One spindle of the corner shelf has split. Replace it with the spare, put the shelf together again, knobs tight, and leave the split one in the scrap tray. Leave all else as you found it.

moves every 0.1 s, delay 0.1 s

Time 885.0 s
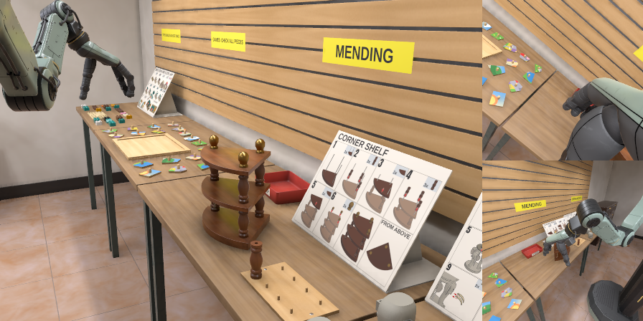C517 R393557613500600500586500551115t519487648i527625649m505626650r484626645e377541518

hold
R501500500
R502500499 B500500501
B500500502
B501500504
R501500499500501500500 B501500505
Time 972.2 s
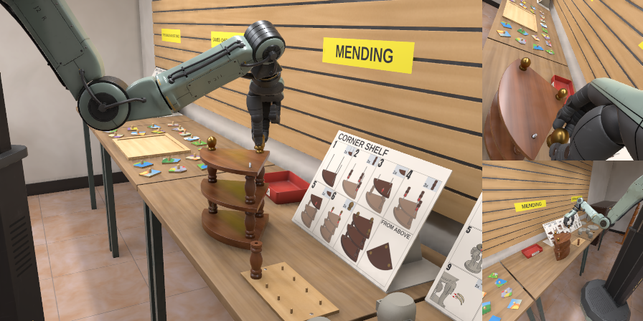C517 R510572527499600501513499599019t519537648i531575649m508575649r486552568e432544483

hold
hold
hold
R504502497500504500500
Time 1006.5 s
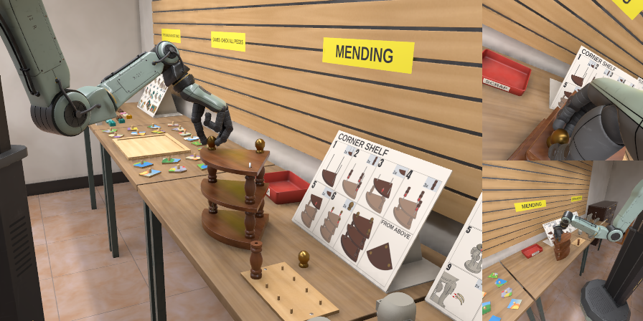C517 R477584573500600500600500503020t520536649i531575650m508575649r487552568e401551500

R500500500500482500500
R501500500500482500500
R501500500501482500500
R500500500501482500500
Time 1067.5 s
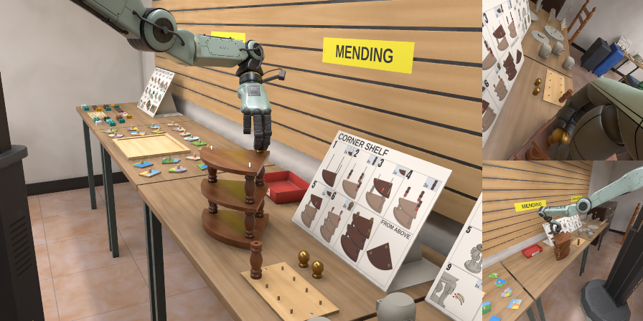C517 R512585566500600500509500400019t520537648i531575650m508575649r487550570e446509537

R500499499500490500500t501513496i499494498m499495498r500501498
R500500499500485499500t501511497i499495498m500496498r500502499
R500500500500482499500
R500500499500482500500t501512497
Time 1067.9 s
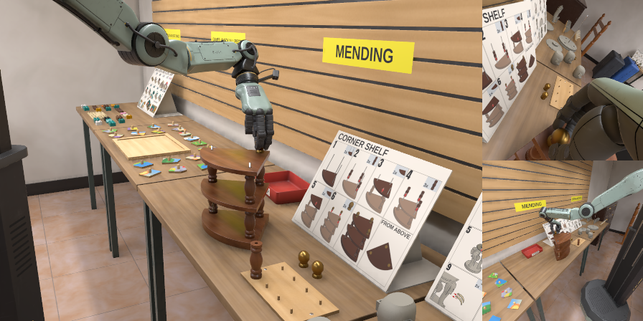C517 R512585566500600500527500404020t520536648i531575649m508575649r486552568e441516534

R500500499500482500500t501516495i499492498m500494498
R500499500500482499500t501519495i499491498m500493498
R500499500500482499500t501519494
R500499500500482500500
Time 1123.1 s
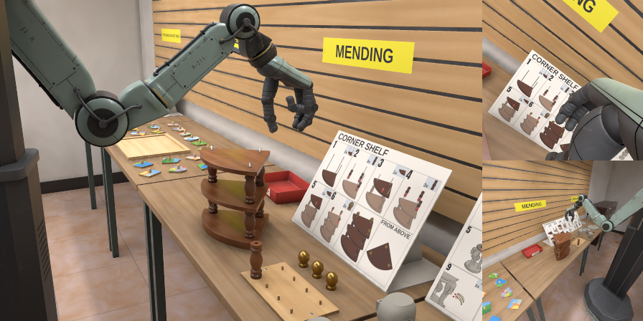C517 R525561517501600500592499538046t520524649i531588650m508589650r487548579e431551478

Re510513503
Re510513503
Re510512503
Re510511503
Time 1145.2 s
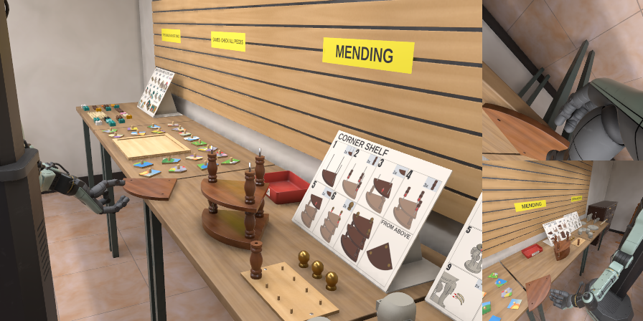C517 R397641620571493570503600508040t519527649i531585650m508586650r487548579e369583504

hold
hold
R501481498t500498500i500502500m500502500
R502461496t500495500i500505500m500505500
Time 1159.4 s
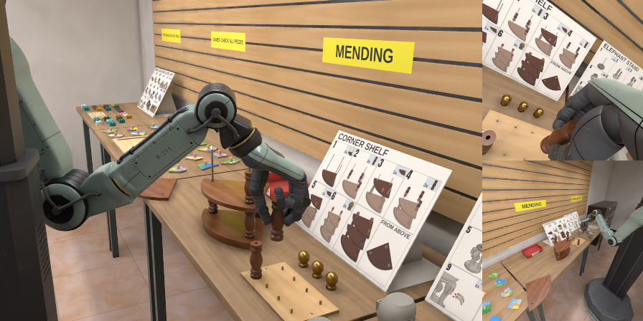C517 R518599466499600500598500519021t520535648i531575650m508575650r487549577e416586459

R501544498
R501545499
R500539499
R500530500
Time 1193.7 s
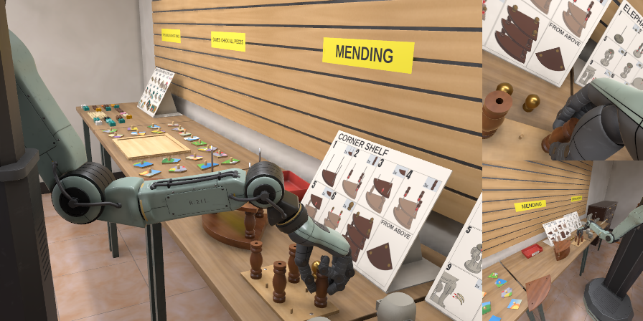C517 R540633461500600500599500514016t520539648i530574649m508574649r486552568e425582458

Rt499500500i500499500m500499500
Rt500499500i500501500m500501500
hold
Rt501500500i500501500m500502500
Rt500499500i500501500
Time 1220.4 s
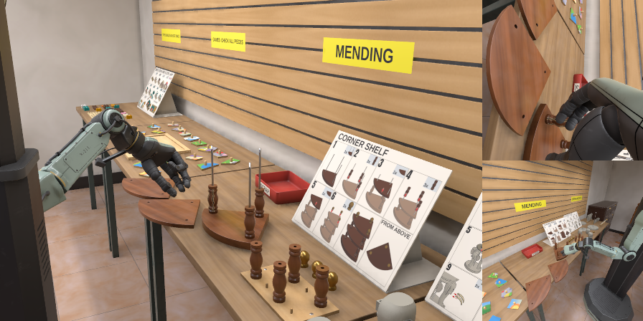C517 R454616558559577475534505594049t519522648i531590650m508590650r487549580e382593468

R506502499511513507500
R506502499511512507500
R505503499511512506500
R505503498511513506500
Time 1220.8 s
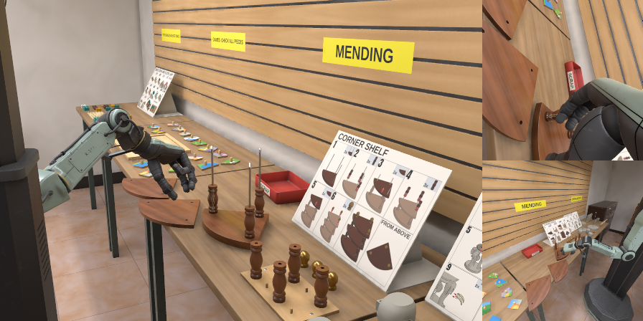C517 R456617558545587478552495586049t519522648i531590650m508590650r487549580e382593469

R505504498510513506500
R505504498510513506500
R506504498511513506500
R506503498511513506500
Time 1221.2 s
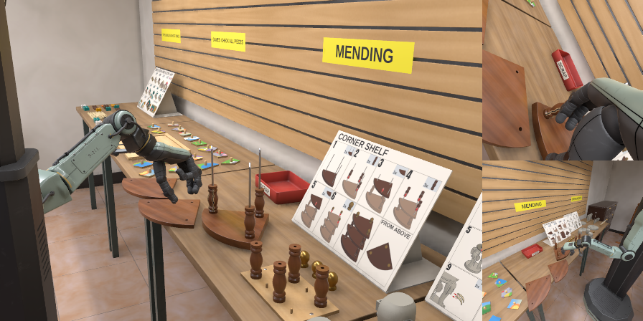C517 R458619557532594485569488572049t519522648i531590650m508590650r487549580e383593469

R506503498511513506500
R507503498510513505500
R507503498510513505500
R508502498511513505500
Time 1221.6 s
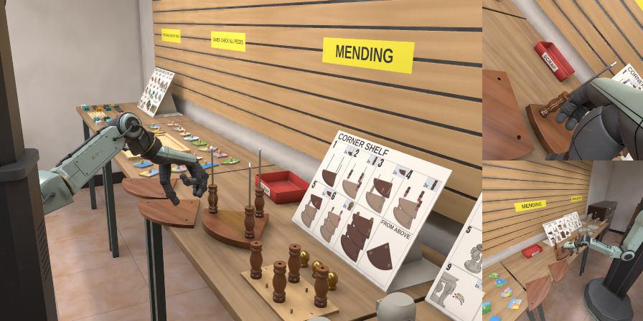C517 R460621557521598496583485554049t519522648i531590650m508590650r487549580e383593469

R508502497511513505500
R508503497510513506500
R508502497510513506500
R508501498511513505500
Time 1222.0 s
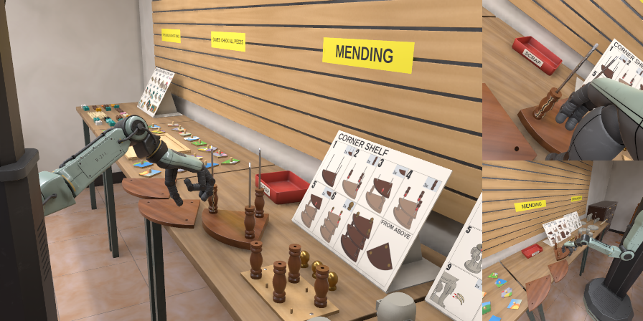C517 R464622557512599509593486533049t519522648i531590650m508590650r487549580e384593468

R508501497511514505500
R508501496510514505500
R509501497510513505500
R509502497510513505500
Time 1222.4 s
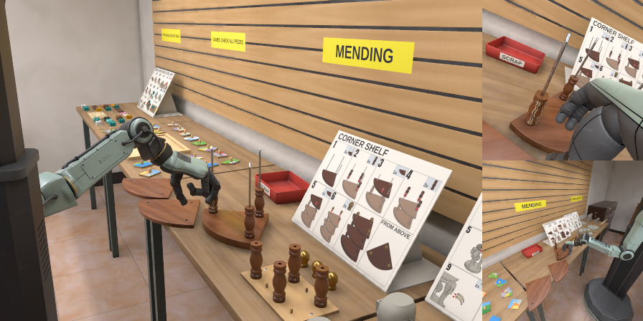C517 R467623556507597523599490510049t519522648i531590650m508590650r487549580e384593468

R509501496510514504500
R509501495510514504500
R507501496508511504500
R505500497506507502500
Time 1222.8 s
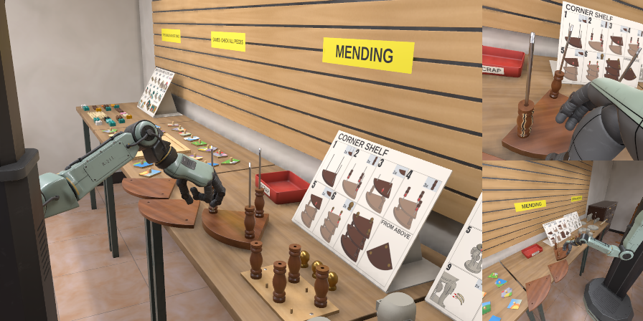C517 R471623555506593537599498489049t519522648i531590650m508590650r487549580e384593468

R503499499503504501500
hold
hold
hold
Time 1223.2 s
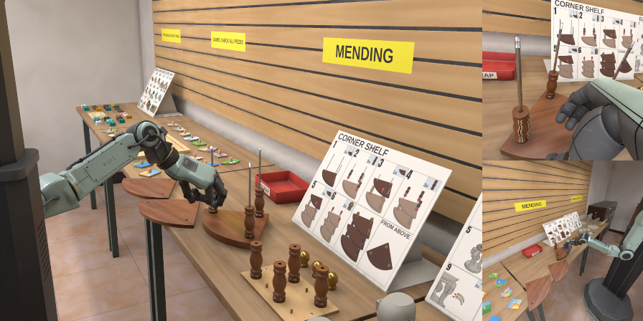C517 R473623555507591540599500483049t519522648i531590650m508590650r487549580e385593468

R501502504
R503505509
R505507514
R506508517
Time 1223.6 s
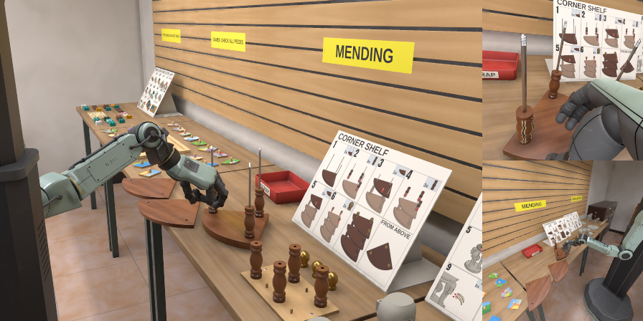C517 R473624557507591540599500483049t519522648i531590650m508590650r487549580e386592470

R506509519
R505508520
R505505521
R504503521
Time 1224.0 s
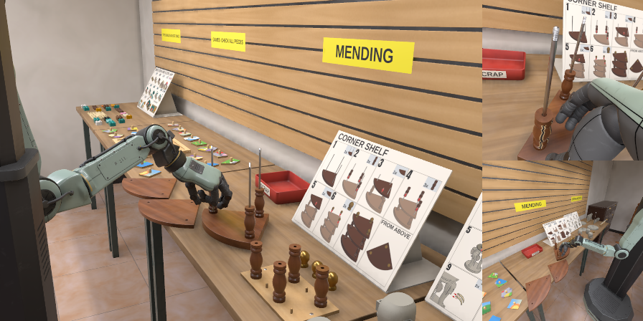C517 R476628566507592540599500484049t519522648i531590650m508590650r487549580e390591475

R503502516
R503501511
R502501506
R500500502
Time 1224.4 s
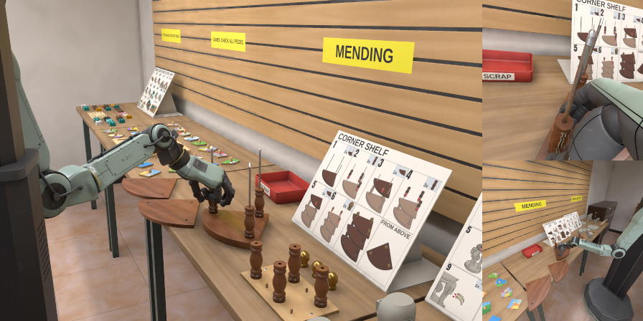C517 R477629573507592540599500483049t519522648i531590650m508590650r487549580e393590481

hold
hold
Rt500503500i500498500m500499500
Rt500506500i500495500m500495500
Rt500509500i500492500m500492500
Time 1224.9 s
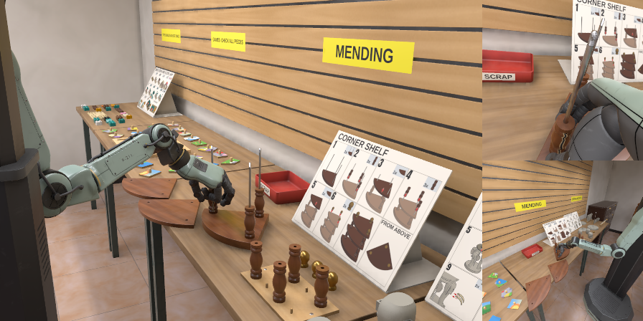C517 R477629573507591540599500483047t520524648i531589650m508590650r487549580e393590482

Rt500511500i500490500m500490500
Rt500510500i500489500m500489500
Rt500503499i500497499m500498499
Rt502520494i499489497m500490496r500500497
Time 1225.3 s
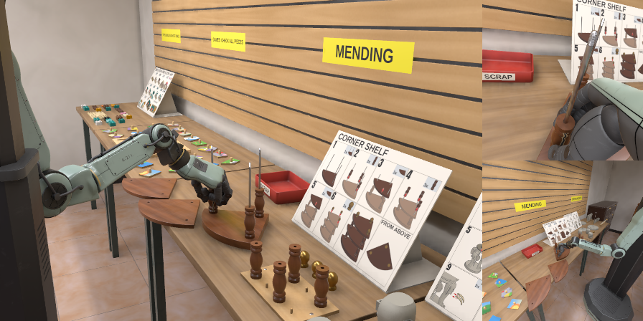C517 R477629573507591540599500484023t520536649i531577650m508577650r487549580e393590481

Rt500497500i500497500m500498500r500499500
Rt500507499i499497500m500497500
Rt503526491i498488496m499489496r500500498
Rt506544479i497480492m499481491r500500496
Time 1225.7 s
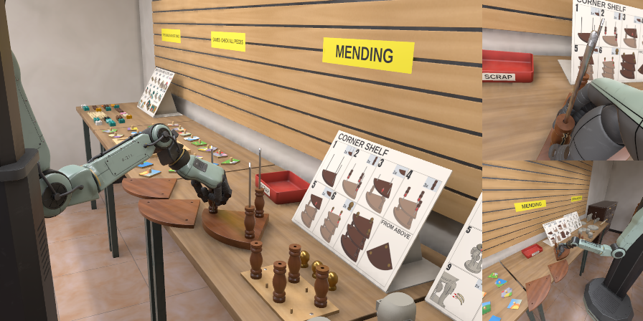C517 R477629573507591540599500484020t520537648i530575650m508576649r487548579e393590481

Rt505541480i497480492
Rt505539482i497480492m500480491r500500497
Rt505536485i497481493m500481492r500500497
Rt504532487i498483494m499483493r500500497
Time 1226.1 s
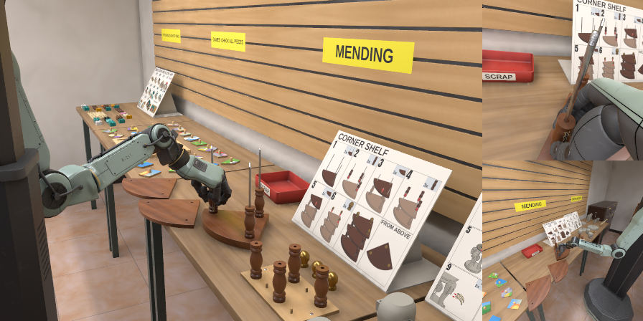C517 R477629573507591540599500484017t519540647i531574649m508576649r487548574e393590481

Rt503526490i498487495m498486494r500501497
R501497499t503520494i498490497m499489496r500501497
R501493499t503517495i498491498m500491497r500501497
R501487500t503516495i499492498r500501497
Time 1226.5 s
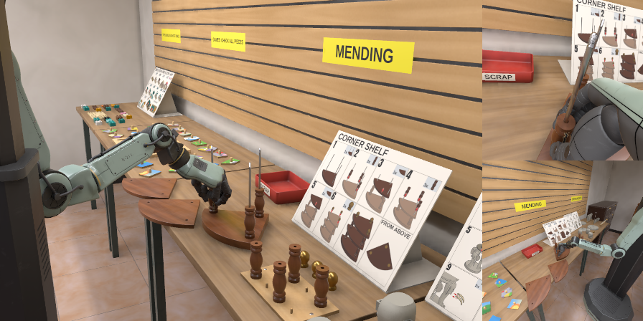C517 R477628573507592540599500484018t519538648i531575649m508575649r487549570e393590482

R501483500t502515495i499493498m500493497
R501483501t502515496r500502499
R501483501
R500482501t502518494i499492497m500492497r500502499
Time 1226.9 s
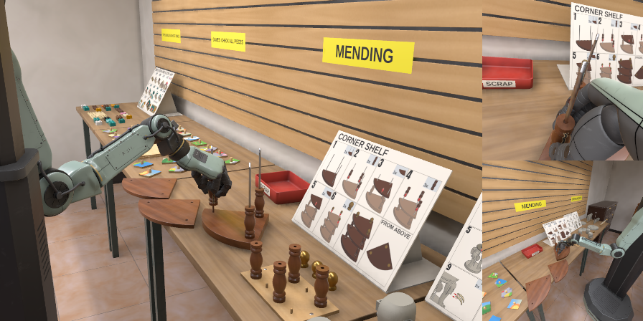C517 R477622573507591540599500483018t520537648i531574650m508575649r487551568e394590482

R500482500
R500486500
R500491500t502520494
R500495500t502522493i498490497m499490496
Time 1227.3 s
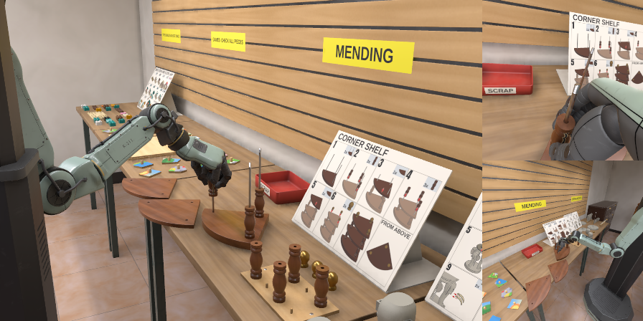C517 R477615573507591540599500483018t520538648i531574649m508575649r487552567e395589484

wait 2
R500500500t503522493
R500499500
R500496500t503521493i498491497
R500491500
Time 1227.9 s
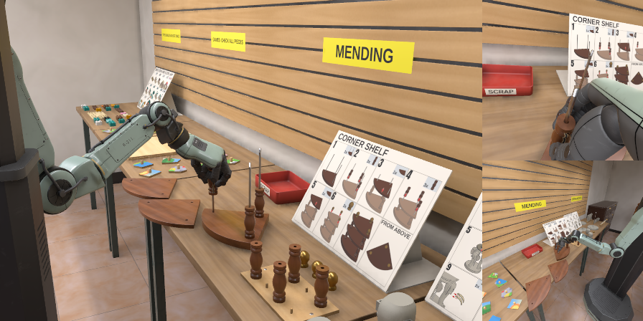C517 R477614573507591540599500484018t520538648i531574650m508575649r487552567e395589484

R499485500t502520494m500491496
R499481500
R500480500
R501480500
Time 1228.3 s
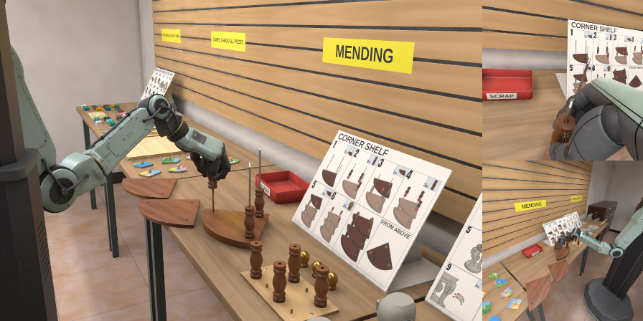C517 R477608573507591540599500483018t520538648i530574650m508575649r487552567e396589485

R501479500
R500480500
R500479499
R500479499
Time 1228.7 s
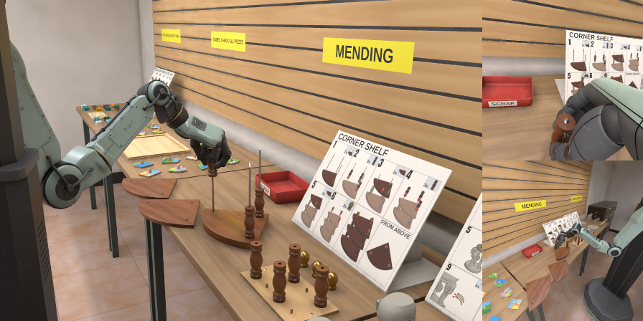C517 R477599573507591540599500483018t520538648i530574650m508575649r487552567e398587488

R500480499
R499480499t502519494
R499479499i499491497
R500480499
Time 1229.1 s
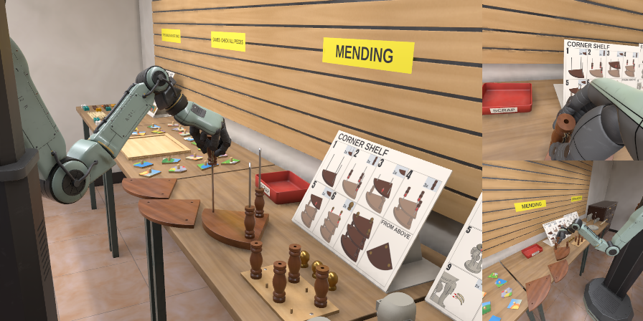C517 R477590573507591540599500483018t520538648i530574650m508575649r487552567e400586492

R500479499
R500479499
R500480500
R500481501
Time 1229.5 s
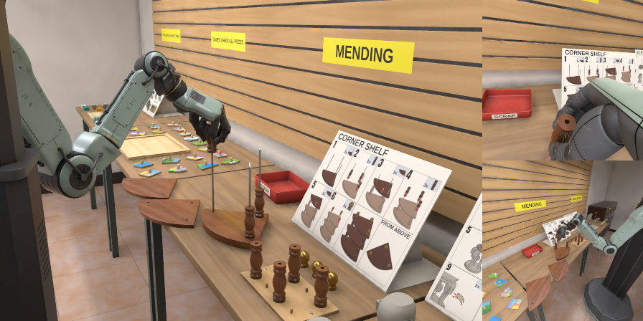C517 R477581572507591540599500483018t520538648i531574650m508575649r487552567e403584496

R499485501
R500488500
hold
hold
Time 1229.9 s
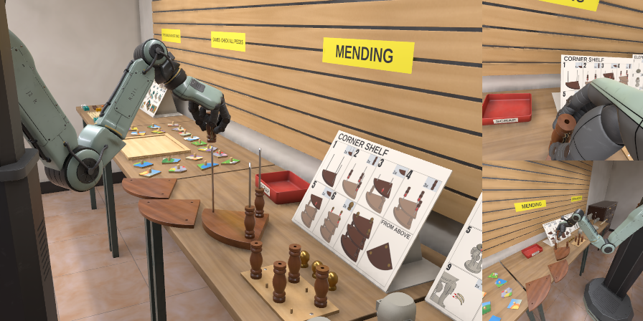C517 R477574572507591540599500483018t520538648i531574650m508575649r487552567e406582499

R500500500
hold
hold
B506500500
B515500500
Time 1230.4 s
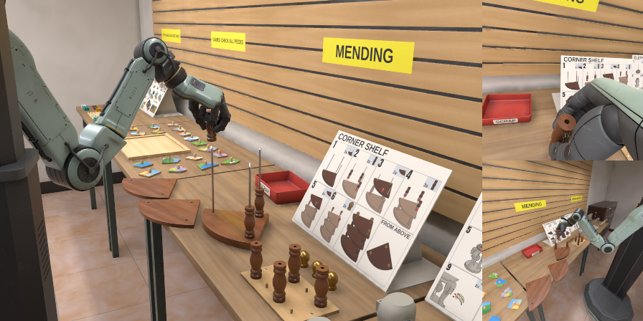C517 R477573573507591540599500484018t520538648i531574650m508575649r487552567e406582499

B526500500
B535500500
B543500500
B550500500
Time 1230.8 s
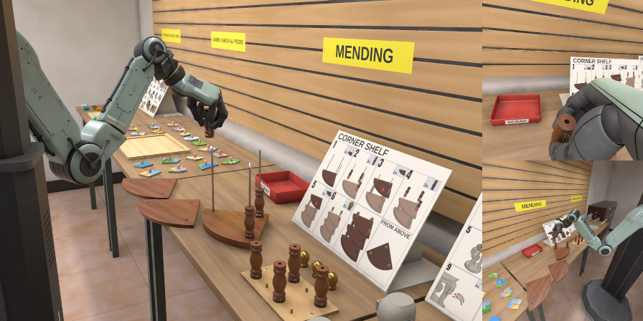C517 R474573585507591540599500484018t520538648i531574650m508575649r487552567e404582510

B554500500
B556500500
B557500500
B555500500
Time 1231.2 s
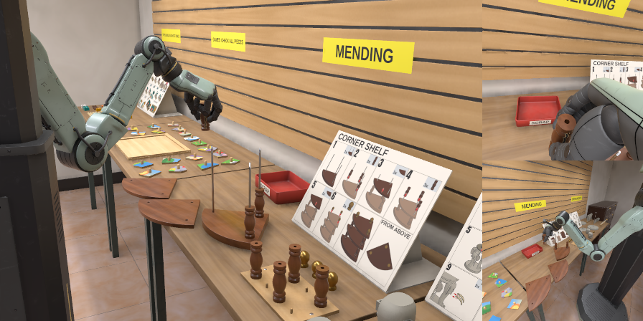C517 R469574609507591540599500484018t520538648i531574650m508575649r487552567e399582533

B551500500
B544500500
B537500500
B527500500
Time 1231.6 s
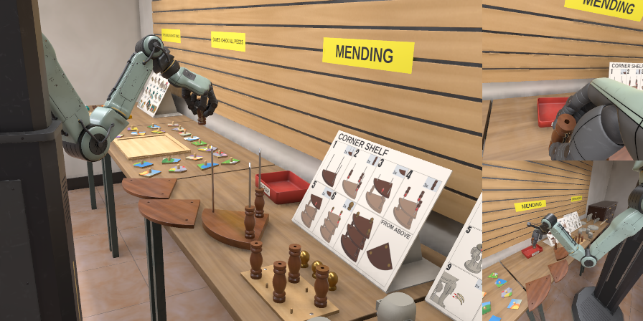C517 R465574631507592540599500484018t520538648i531574650m508575649r487552567e394582555

B517500500
hold
hold
Rt503519494
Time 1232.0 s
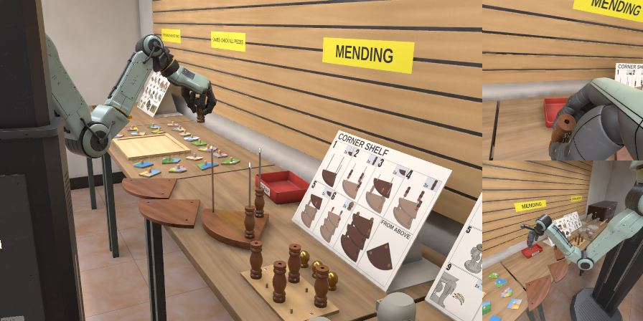C517 R463574637507592540599500484018t520538648i531574650m508575649r487552567e393582563

hold
hold
R504502501498497499500
R510504500496494497500
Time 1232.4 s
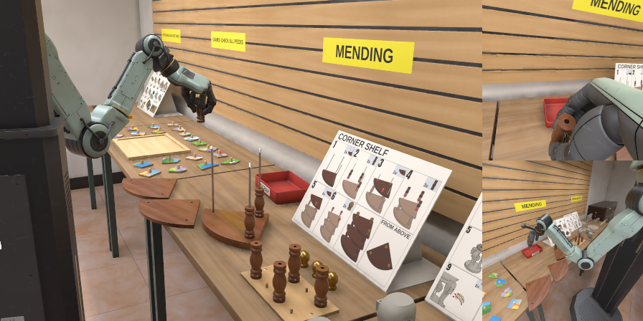C517 R464574636507592539599500484018t520538648i531574650m508575649r487552567e393582563

R516506499493492496500
R520509499491489495500
R521510501491488494500
R520510501491488494500
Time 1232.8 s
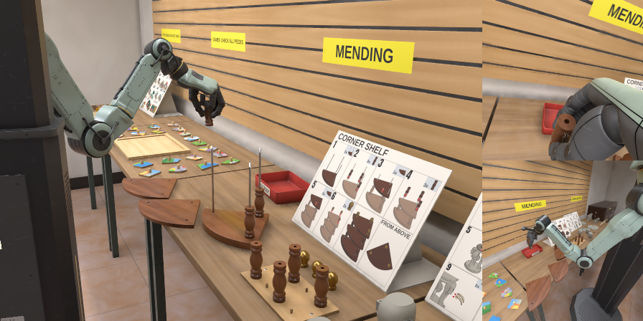C517 R471577636508595530600492500018t520538648i531574650m508575649r487552567e395581563

R520510500490488494500
R521510500490488494500
R522511500491488494500
R522511499491488494500
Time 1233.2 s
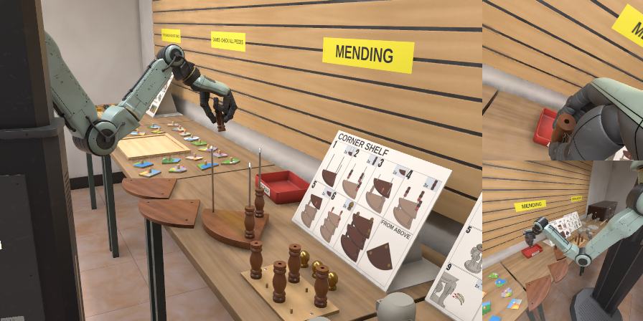C517 R481582636512598517597485520018t520538648i531574650m508575649r487552567e398580563

R522510498491488494500
R521509499491488493500
R521510499491488493500
R520510500491488494500
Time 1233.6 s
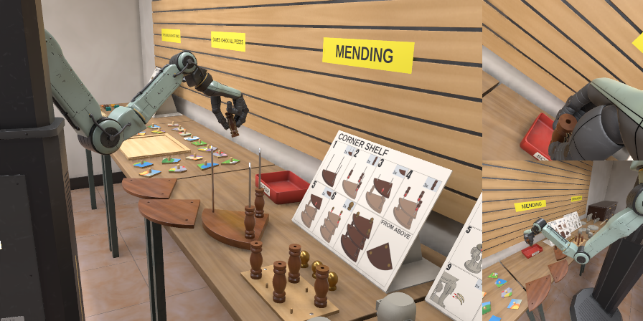C517 R491587635519598505590481540017t521538648i531574649m508575649r487552567e402578562

R521510499491488494500
R521510499491487494500
R521511499491487494500
R521510499491488494500
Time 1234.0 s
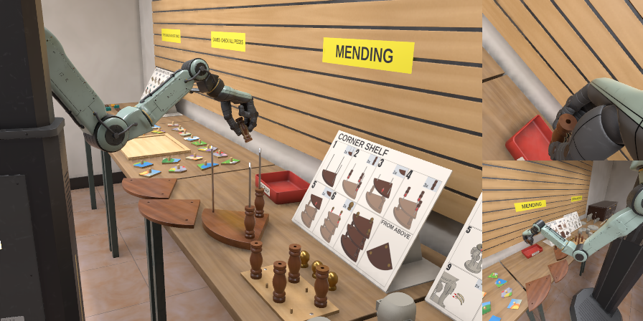C517 R501591635527596495578481559017t521538648i531574649m508575649r487552567e406577562

R520510500491488494500
R520510500491488494500
R520510499491488494500
R520509500491488494500
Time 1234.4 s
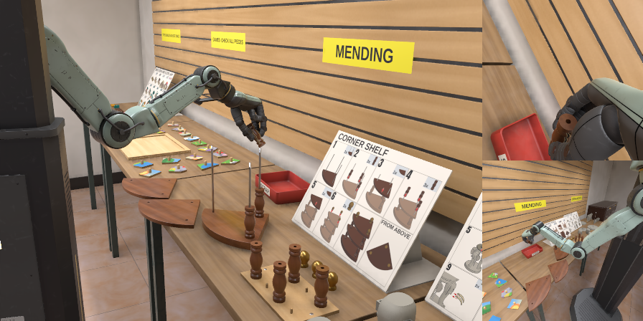C517 R511596634537592487564484575017t521538648i531574649m508575649r487552567e410574563

R520510500490488494500
R521511500490488494500
R520512500491487494500
R519514499491488494500
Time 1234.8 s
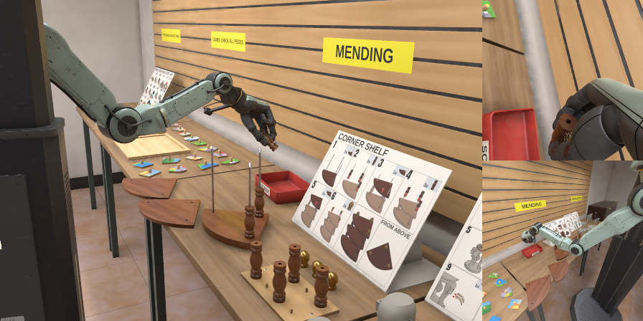C517 R520601634548586482547492588017t521538648i531574649m508575649r487552567e415571564

R518519499492489495500t501519494m499490496
R516525499494491496500
R514534499497495497500
R511542499
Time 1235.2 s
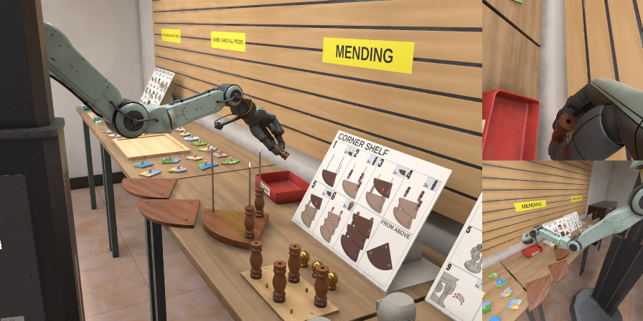C517 R529610634557580480533500594017t521539648i531574649m508575649r487552567e420567565

R508544499
R506541499
R503534499
R501524500
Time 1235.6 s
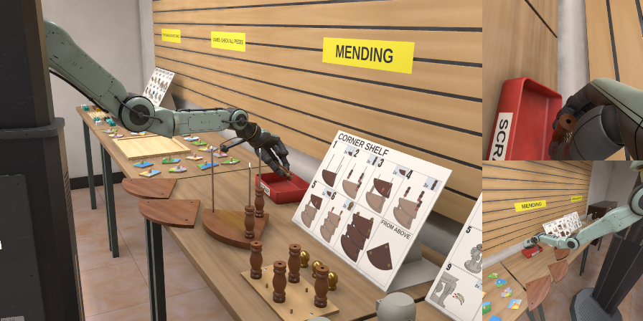C517 R533629633558579480533500594017t521539648i531574649m507575649r487552567e424563566

R499512500t500518494i499492498
R499503500
Rt499515495i499494498m500492496
Rt499512497i499496499m500493498
